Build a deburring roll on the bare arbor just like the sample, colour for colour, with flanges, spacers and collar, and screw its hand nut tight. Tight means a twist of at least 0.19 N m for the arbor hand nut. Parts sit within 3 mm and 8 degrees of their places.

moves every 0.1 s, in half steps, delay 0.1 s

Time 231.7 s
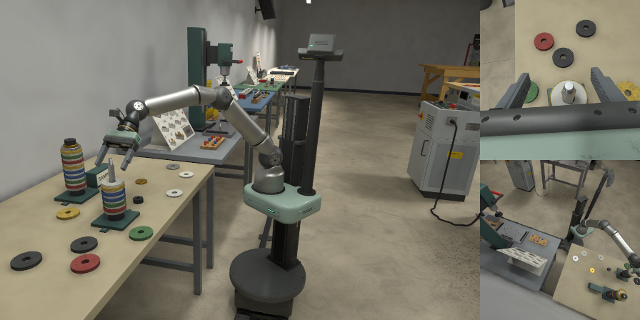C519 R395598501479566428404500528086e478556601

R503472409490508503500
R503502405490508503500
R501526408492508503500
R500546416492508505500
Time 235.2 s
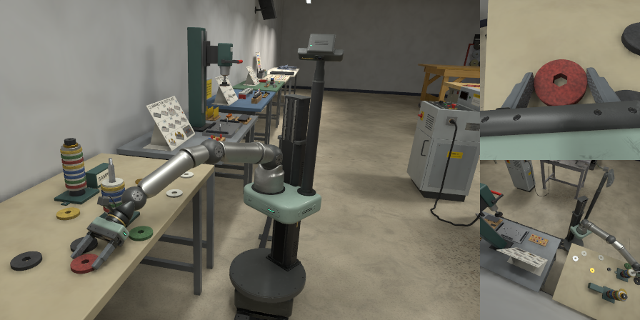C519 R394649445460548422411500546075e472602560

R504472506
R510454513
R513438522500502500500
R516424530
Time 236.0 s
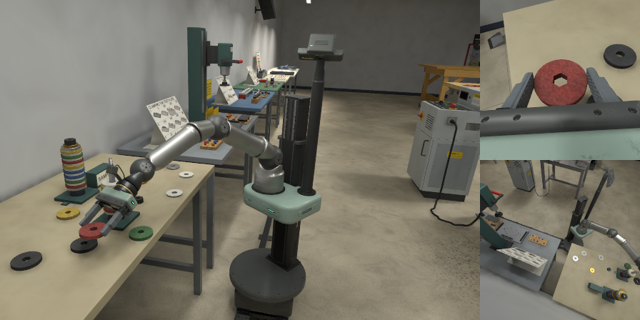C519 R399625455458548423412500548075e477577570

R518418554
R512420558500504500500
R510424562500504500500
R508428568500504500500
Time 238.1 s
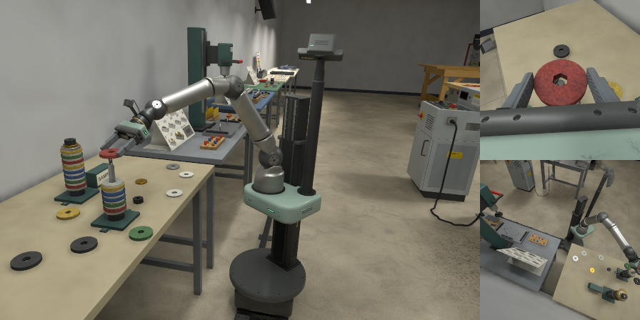C519 R394589509452548427417500555075e490545609

R495510496
R498514499
R500524500
R500534500
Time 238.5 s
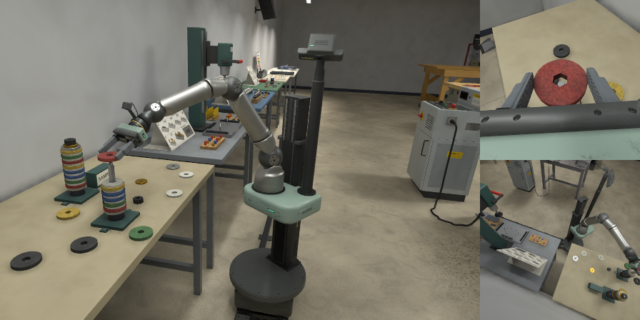C519 R393591508451548427417500556075e489546608

R500548500
R500558500
R500560500
R500558500
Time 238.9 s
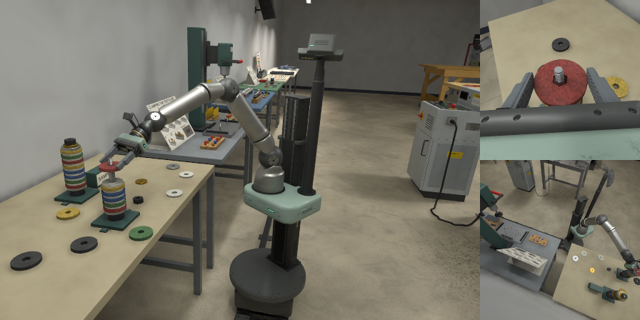C519 R393601508451548427417500556075e485548610

R500542500
R500524500
R500510500
hold
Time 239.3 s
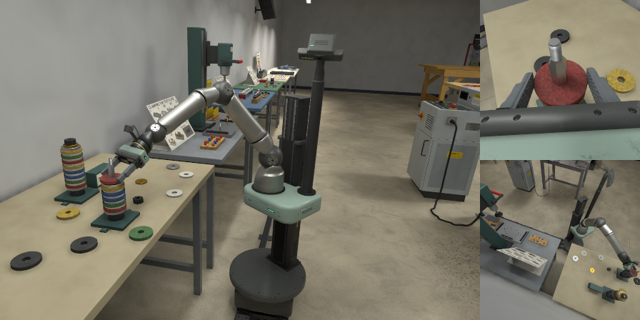C519 R393611508451548427417500556075e479552613

R500500500
hold
R500500500500500500514
hold
hold
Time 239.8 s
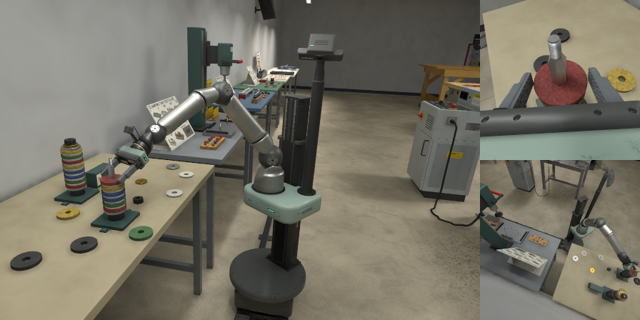C519 R393611508451548427417500556088e479552613

hold
R502498501
R506490511
R512480524
R517470545503502499500
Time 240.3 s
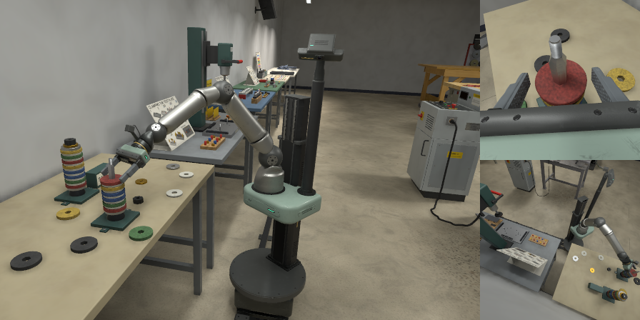C519 R394610509451548427417500556089e480551614

R518466563503504499500
R517464584503506499500
R510472601503508497500
R508480606504510495500e557470548
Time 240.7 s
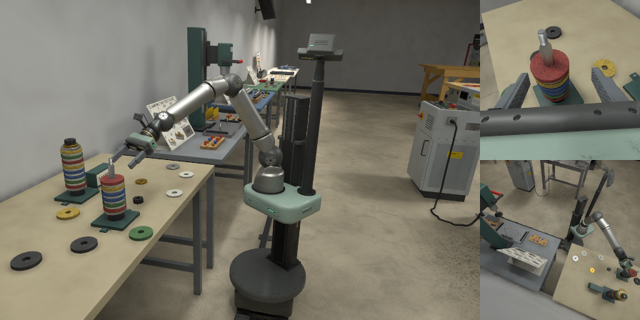C519 R397602525449550430419500559089e489544622

R505490609504512495500e554476543
R504498611506514496500e553478535
R504506611506512496500e550482532
R507512610504508495500
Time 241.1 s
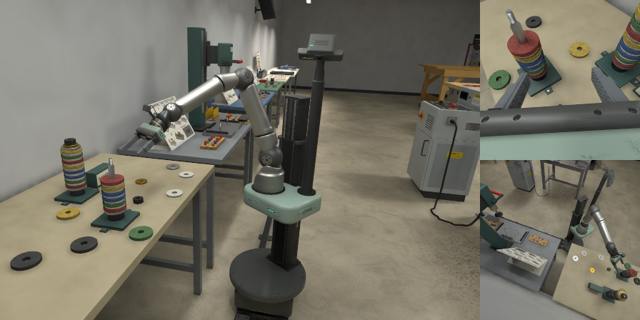C519 R399600550444554437425500566089e502538632

R511518609504506495500
R517522605506502496500
R520528602506496496500
R526532600504490495500
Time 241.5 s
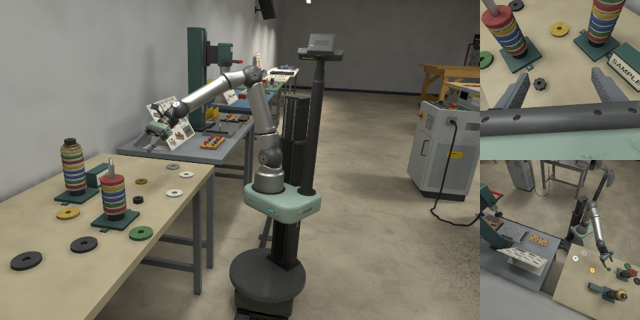C519 R402605574444558441427500568089e511536638

R533534597504484495500e520500531
R542536591506480496500e517502534
R548540587507478494500e514504536
R555544584506474496500
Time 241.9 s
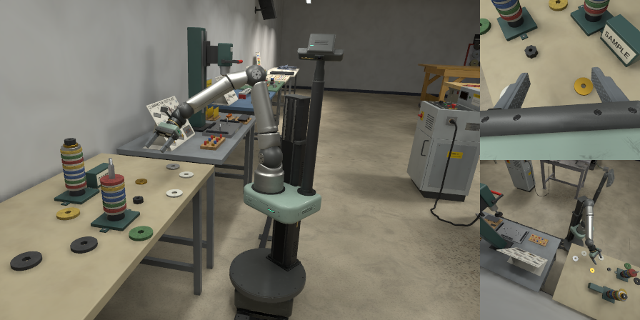C519 R409612595453562437419500559089e516535645

R561548580506472496500
R568550574506474496500
R573552567506474496500
R576556558505478498500e515508534
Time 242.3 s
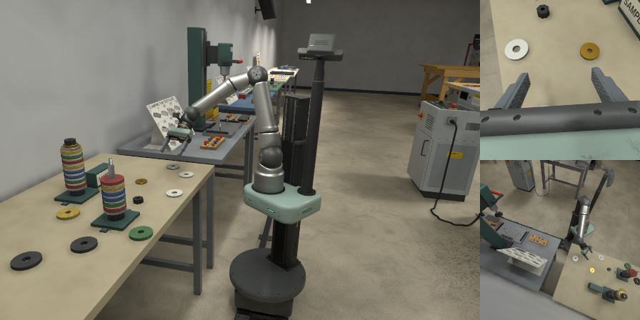C519 R424623612468565431409499542089e519537652

R575560550505482498500
R562558535503486497500
R540552520503492497500
R520530510
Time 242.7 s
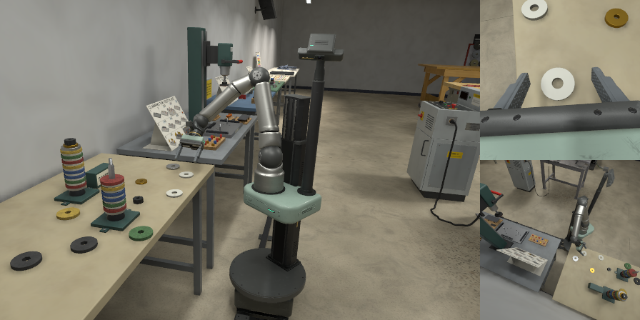C519 R438636622477567430405500531089e522538659

hold
R500502500
hold
R499502497
R495514485
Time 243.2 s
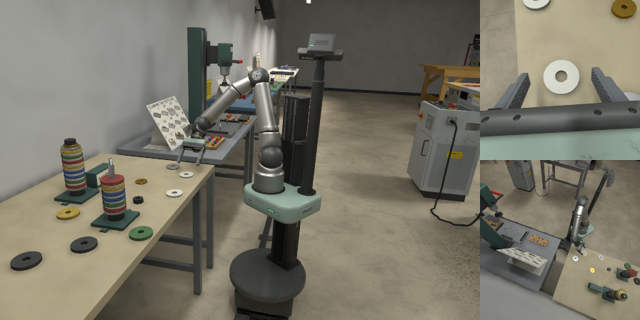C519 R440638623478568430405500530089e521539661

R490528470
R489540472
R494544483
R498536493
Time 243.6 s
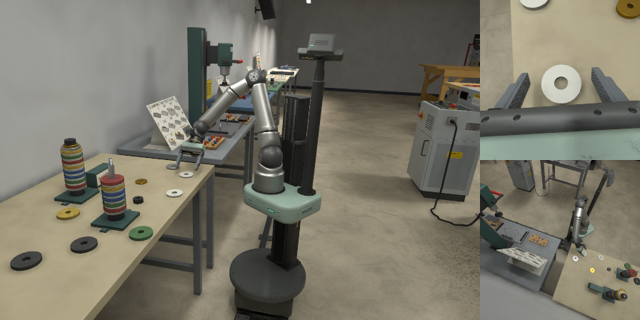C519 R438644618478568430405500530089e517542665

R501522498
R500510500e497510514
hold
hold
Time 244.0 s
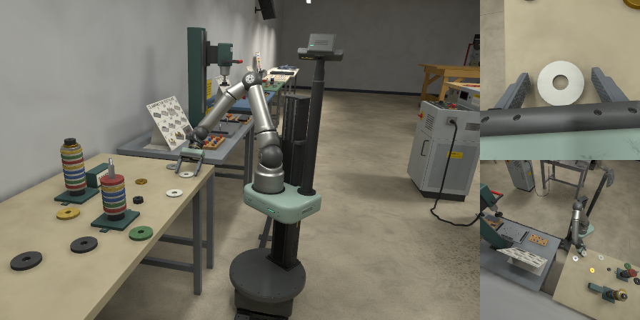C519 R438649617478568430405500530089e514545669

hold
R500500500500500500460
R500500500500500500460
R500500500500500500460
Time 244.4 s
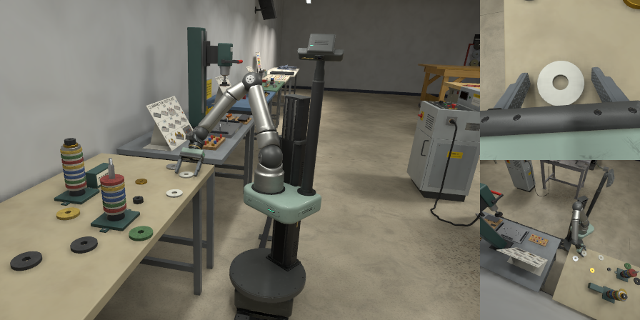C519 R438649617478568430405500530080e514545670

R500500500500500500490
R500498500500500500490
R498488495500500500490
R492474486
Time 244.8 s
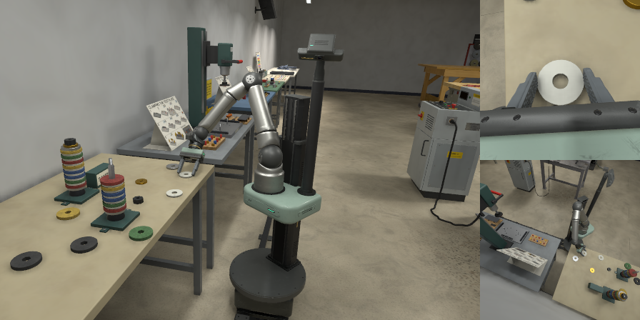C519 R438649617478568430405500530065e514545670

R488460470
R482450452500498500500
R474444434
R466440422
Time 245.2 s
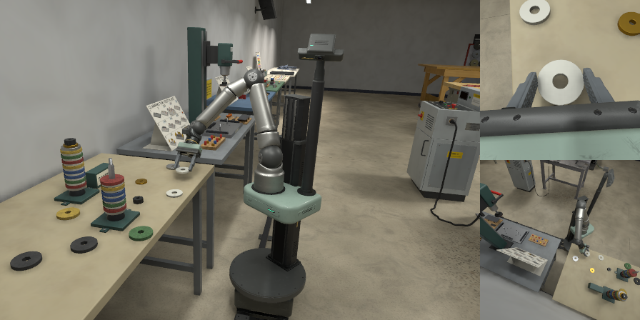C519 R434639609479569430404500529065e515541662

R464438415500498500500
R464440415e488492465
R465442413497498501500
R465444413497498501500
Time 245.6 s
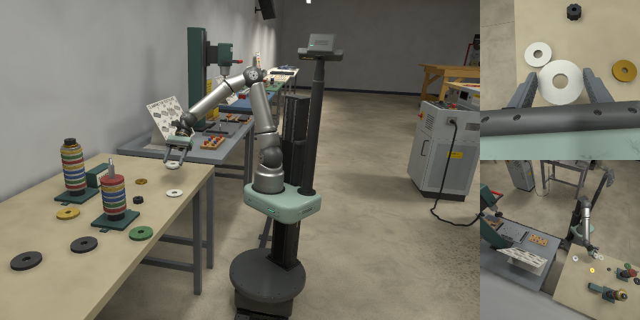C519 R427626590480569430404500528065e513538651

R463444413500498500500
R463444413500498500500
R464448411499498502500
R464448411499498502500
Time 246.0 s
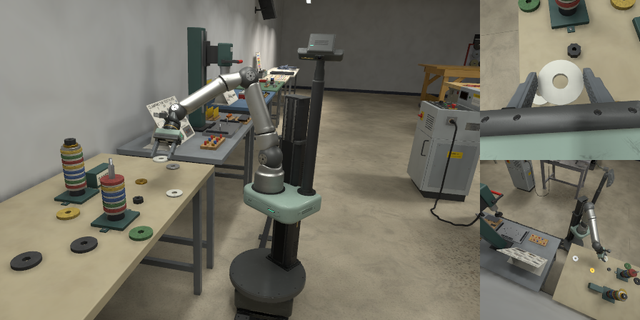C519 R419613570481569430403500526065e508538644

R464448411500498500500
R462450410500498500500e450518474
R462452410497498501500
R462450410497498501500
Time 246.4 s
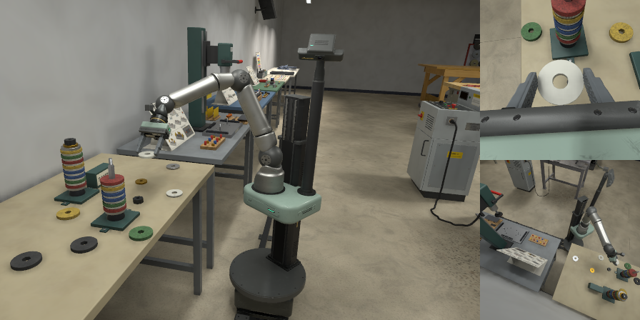C519 R410602550483569429403500524065e498540637

R463452408499498502500
R461456408
R460458405500498500500
R462460406
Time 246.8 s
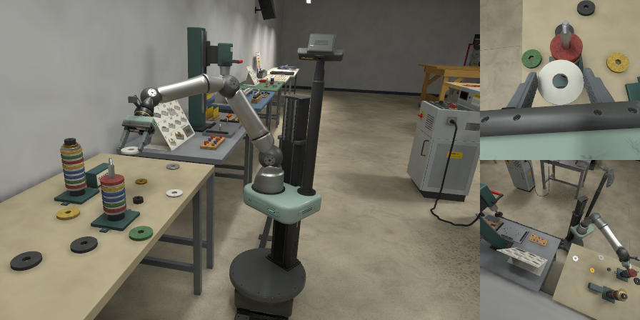C519 R402592529484569429403500523065e486546626

R463472413
R469482426499500502500
R477502448
R488514470
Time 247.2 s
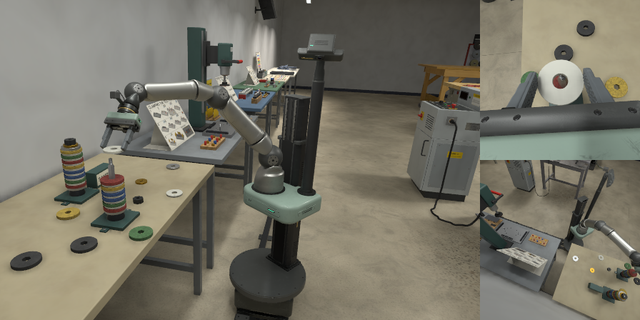C519 R395587511485569429402500522065e475556610

R494510487497500501500
hold
hold
R500500500
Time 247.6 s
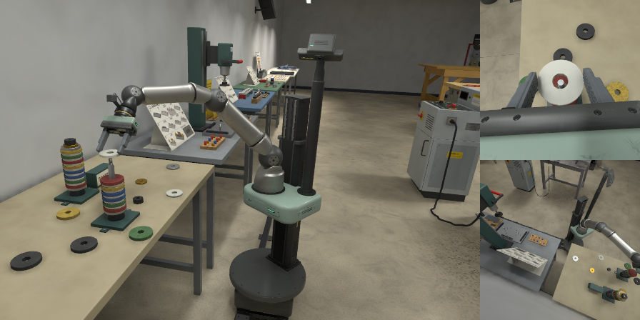C519 R394588508484568428402500522065e473559607

R501502498
R500508496
R500512496
R499516497
R500516500
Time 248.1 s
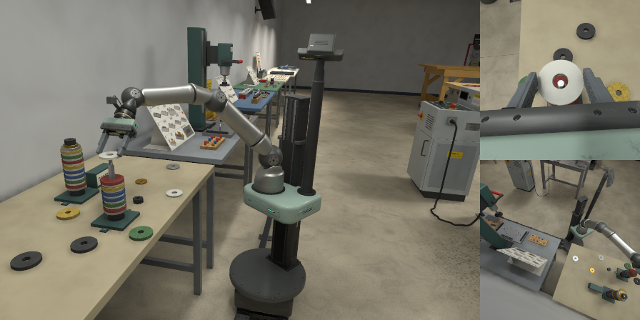C519 R394590507484568428402500522065e473559607

R500522500e493504508
R500528500e492504510
R500540500e493504508
R501546498
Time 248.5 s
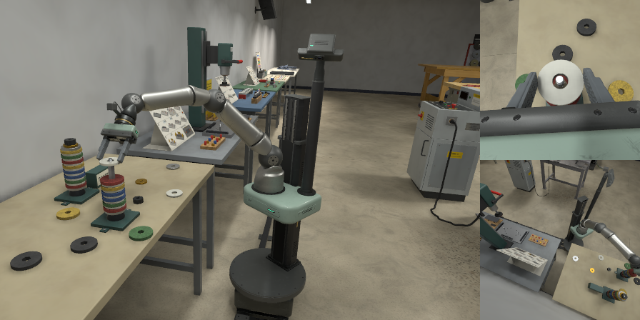C519 R393596507484568428402500522065e472560608

R500550500
R500548500
R500538500
R500524500
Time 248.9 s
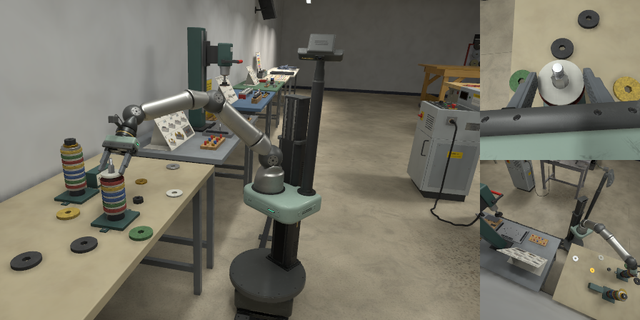C519 R393607507484568428402500522065e470561610

R500510500
hold
hold
R500500500500500500527
hold
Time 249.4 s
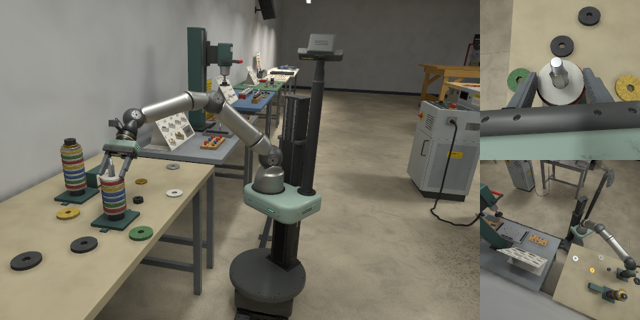C519 R393609507484568428402500522065e470561610

hold
hold
R502498501
R507490505
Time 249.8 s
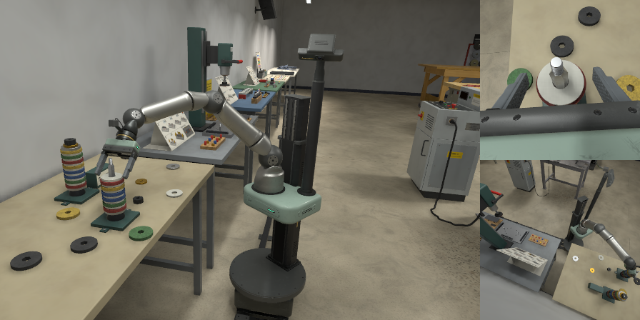C519 R394609507484568428402500522092e470561610

R515480512
R531476525
R548478536
R568490541
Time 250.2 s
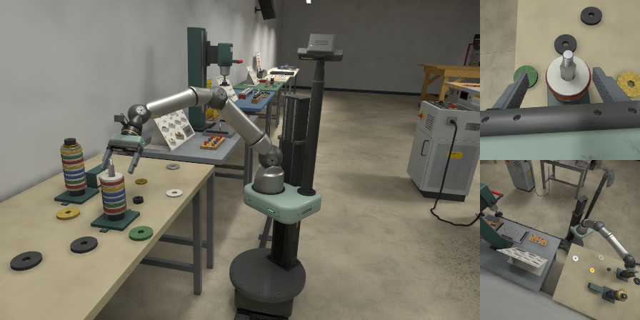C519 R399605511484568428402500522092e473557613

R579508535500502500500e557450546
R580528516e547464533
R572548496e532478512
R558562471503502499500e508494490
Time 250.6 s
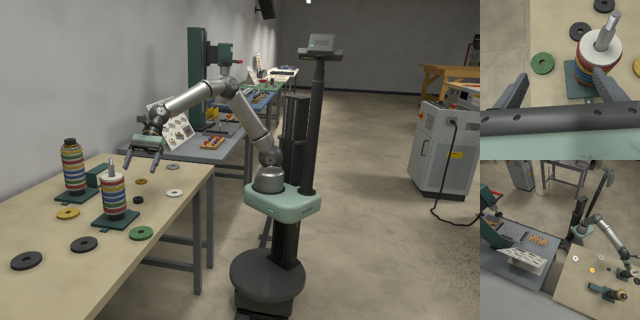C519 R415608517483568428403500523092e485547622

R540566453e489508474
R523570440
R512568436500502500500
R505566431
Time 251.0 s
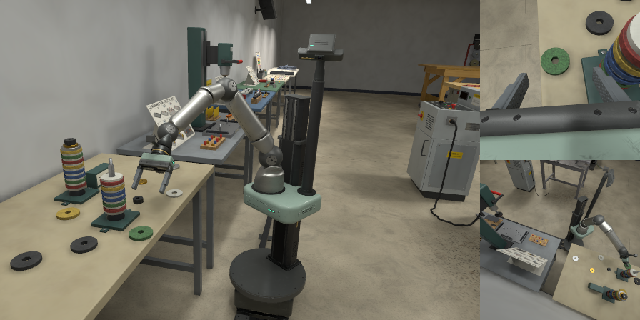C519 R423623506482569429403500524092e483548617

R498562433500502500500
R494554444
R494542459
R495522479
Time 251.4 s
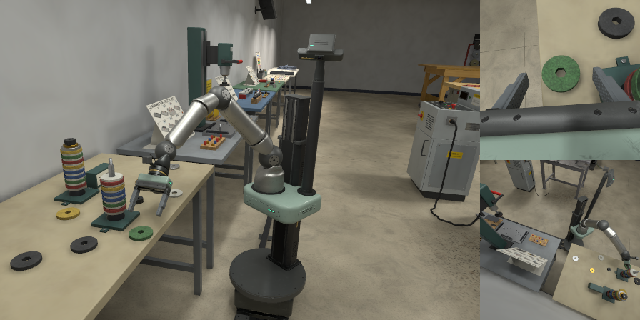C519 R423636493482569430403500525092e477556604

R498506493
hold
hold
R495514485
R492530471
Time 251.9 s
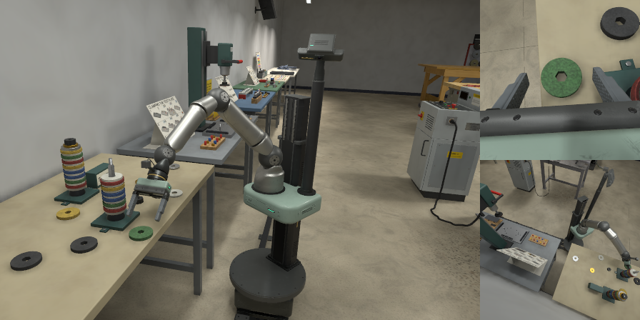C519 R423638491482568429403500525092e476558601

R493542474
R495542485
R497536492
R501524498
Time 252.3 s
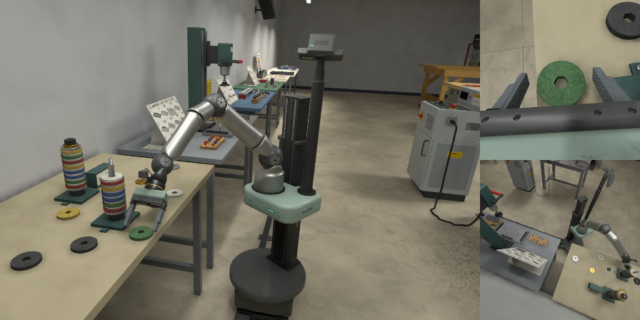C519 R421646486482569430403500525092e472563596

hold
R500502500
hold
hold
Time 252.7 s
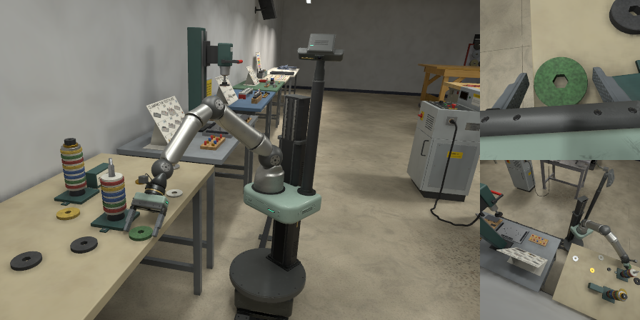C519 R421649485482568429403500525092e471565596

R499500502500500500460
R500500500500500500460
R500500500500500500460
R500500500500500500490
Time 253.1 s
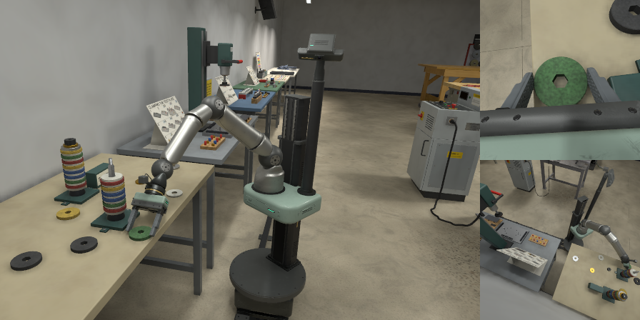C519 R421649485482568429403500525075e471565596

R500498500500500500490
R500486500500500500490
R500470500
R499452502
R497436501
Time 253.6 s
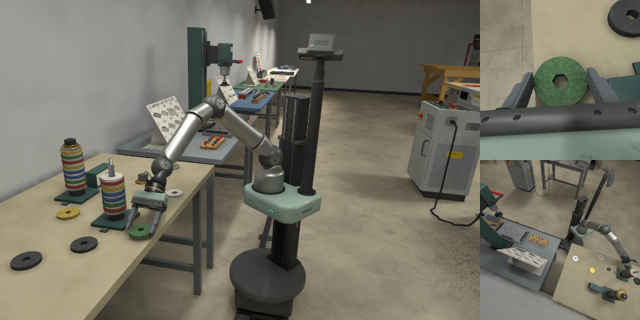C519 R421646485481568429403500525075e472563596

R497416503e525472514
R494406504500498500500e526472516
R491402507500496500500
R491402507500496500500
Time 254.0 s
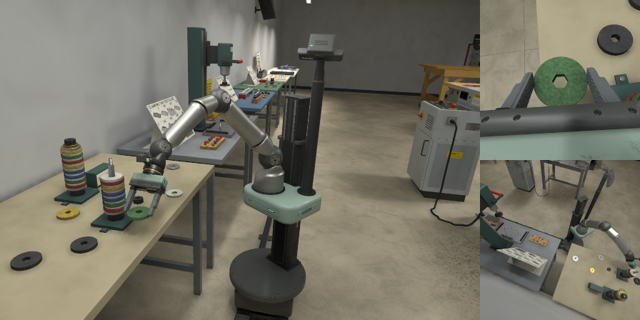C519 R420629486482568429403500525075e478557598

R487402512500496500500
R482402514
R473406520498496499500
R468410526
